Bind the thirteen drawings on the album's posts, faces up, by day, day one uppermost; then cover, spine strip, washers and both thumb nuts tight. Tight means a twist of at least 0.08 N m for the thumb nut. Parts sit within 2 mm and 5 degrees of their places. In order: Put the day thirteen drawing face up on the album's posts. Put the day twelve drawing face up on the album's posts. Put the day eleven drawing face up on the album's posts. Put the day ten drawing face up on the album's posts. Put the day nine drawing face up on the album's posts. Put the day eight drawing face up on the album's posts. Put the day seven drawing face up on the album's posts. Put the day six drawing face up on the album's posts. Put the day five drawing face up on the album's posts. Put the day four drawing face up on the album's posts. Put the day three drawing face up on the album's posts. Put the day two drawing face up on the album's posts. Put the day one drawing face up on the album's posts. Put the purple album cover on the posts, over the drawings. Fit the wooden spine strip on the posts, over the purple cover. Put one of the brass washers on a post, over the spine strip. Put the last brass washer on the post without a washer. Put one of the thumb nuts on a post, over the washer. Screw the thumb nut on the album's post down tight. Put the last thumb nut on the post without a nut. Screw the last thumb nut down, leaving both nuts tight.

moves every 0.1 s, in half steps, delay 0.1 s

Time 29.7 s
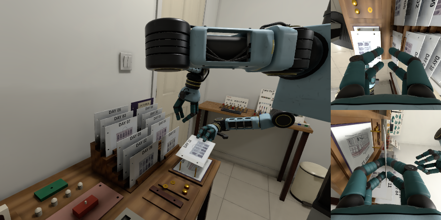C516 R551588430435515425495401484000t518494629i519505631m481506630r481495630e649551436 L523553409485598508415483550010t518514631i519487631m481487631r481513631e500492335

L504498500503500505500
R503500501499500498500
hold
hold
Rt500527482m500459462
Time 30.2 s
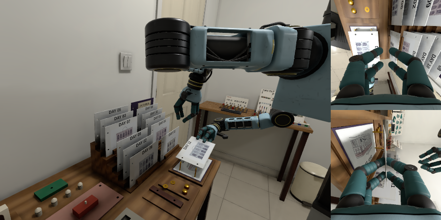C516 R551589430436516425492401485000t518494629i519505631m481506630r481495630e648551436 L523553409481598510416479550011t518514631i519486631m481487631r481514631e500492334

hold
R501500497 L501502502
R499500494 L496506505501500502500
R495500487 L489516513503500505500
R493500481 L484524521504500507500
R493500481 L480536528506500510500
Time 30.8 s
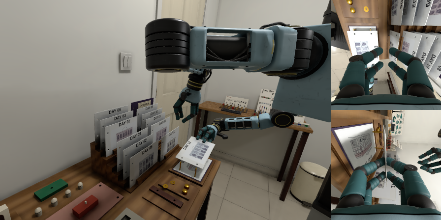C516 R551589430436516425492401485000t518494629i519505631m481506630r481495630e648551436 L522554410481598510416478549012t518514631i519486631m481487631r481514631e500492335

R495500484 L476544535507500512500e497510530
R501504490 L473550537508500514500
R503510494 L473552537508500514500
R502512499 L472552535508500514500
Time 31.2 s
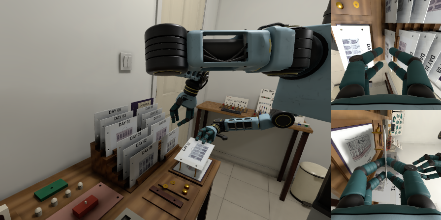C516 R549590427436516425492401485000t518494629i519505631m481506630r481495630e647551435 L518560415475596513417472549012t518514631i519486631m481487631r481514631e500494339

R498512501 L472550535507500512500
R503512498 L473548532507500512500
R509512495 L478542529506502510500
R510516497 L483534522505502509500
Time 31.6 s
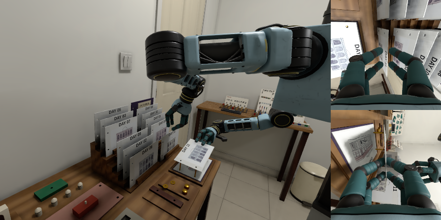C516 R549592427436516425492401486000t518494629i519505631m481506630r481495630e646550435 L513568420469594516419465547012t518514631i519486631m481487631r481514631e500497343

R505518501 L489522516506500506500
R502518503 L495512508505500504500
R499518503
L501500502
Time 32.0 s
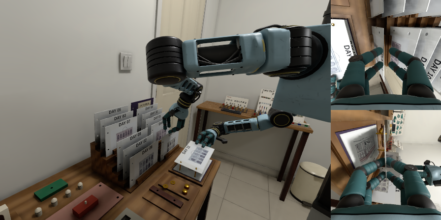C516 R550594427436516425492401486000t518494629i519505631m481506630r481495630e645550435 L510573423466592519421461547012t518514631i519486631m481487631r481514631e500499346

hold
hold
hold
hold
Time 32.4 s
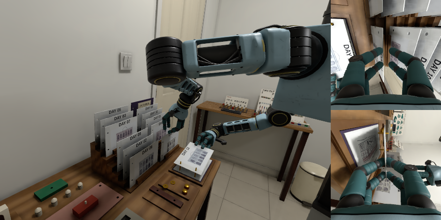C516 R550596427436516425492401486000t518494629i519505631m481506630r481495630e643549435 L510573423466592519421460547012t518514631i519486631m481487631r481514631e500499346

R503500501504500495500t500514492i500475484m500475484r500524485 L503502498
R503502501508500490500t500501500i500501500m500499500r500499500 L503510498
R502508499518500483500t500498500i500502500m500502500r500498500 L503520498
R501512497524502477500t500496500i500504500m500504500r500496500 L503530498
R500518496528502472500i500503499m500504499r500497499 L503534498
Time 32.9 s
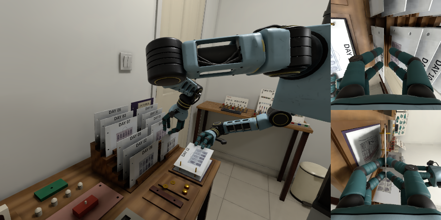C516 R549597427437521426488402482000t518492630i519508631m481508631r481492631e645550435 L510575423466592519421460547012t518514631i519486631m481487631r481514631e500500346

R497522495529502471500t500497500 L503534498
R499524494525502476500i500502500m500502500 L504526500
R500524496519500482500 L503516501t500495500i500505500m500505500r500495500
R508518505512500488500
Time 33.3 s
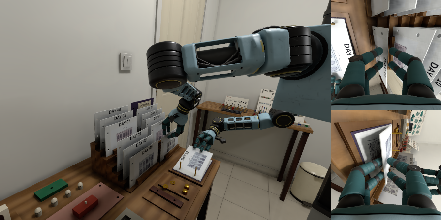C516 R549600426441541431474409468006t518489630i519510630m481511630r481490630e648551436 L510580423466592519421461547012t518514631i519486631m481487631r481514631e500502347

R515512517 Lt500495500r500495500
R523506528 L503498501498500497500t500495500i500505500m500505500r500495500
R527500533 L503494501495500491500t500495500i500505500m500505500r500495500
R524490530500500504500t500502500 L501486502486500480500t500499500i500501500m500501500r500497500
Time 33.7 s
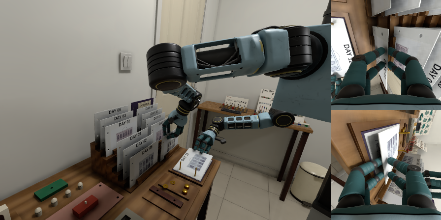C516 R550603428443548433469412464006t518488630i519511631m481512630r481489630e649550437 L510581423466592519421461547002t518509631i519491631m481491631r481509631e501502347

R521482525500498512500 L498476501480500470500t500488493i500518490m500518490r500482490
R517466518498496524500t500501500i500502500m500501500r500498500 L499462503475500461500t500477485i500534475m500534475r500466475
R517452513498494536500t500498500i500503500 L501450502475500457500t500470477i500542461m500543460r500458461
R516438511497492546500t500497501m500502500r500497501 L504442502479500461500t500472479i500541463m500541462r500460463
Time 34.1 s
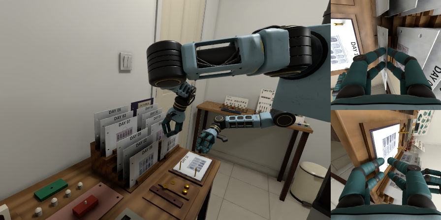C516 R553601433441545433474411463005t518490630i519511631m481512630r481489630e651551438 L510578423478597511417476549000t518506630i519493630m481493631r481506631e500501348

R513428511497490553500t500492501i500507500m500507500r500493501 L505440501484500470500m500540464e496472509
R514420508497490558500t500492501i500507500m500507501r500492501 L510444497488500475500t500473481i500540464r500461464e498480513
R513414506495490559500 L514454489485500474500e499486510
R513414506496490560500 L521464481480500466500e500492512
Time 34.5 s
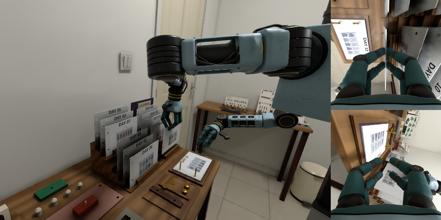C516 R555591434435528429499407464018t518483631i519517631m481517631r481484631e655552437 L511570423496600501414496551000t518505629i519494630m481494630r481505630e500497349

R513416506496488560500m500502500 L526474473475500457500
R510420508497490558500 L532480467469500451500
R508426509495490551500 L535484465466500446500
R507440508495492542500 L538482466465500441500
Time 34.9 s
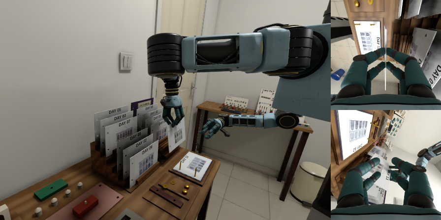C516 R557577435434507425529410466024t518480631i519520631m481520631r481480631e655552436 L514565420516598489415520550000t518505629i519494630m481494630r481505630e500496350

R506454506496494533500 L539482468464500440500
R504470502 L541480464463500438500
L541480464464500440500
L538482466467500445500
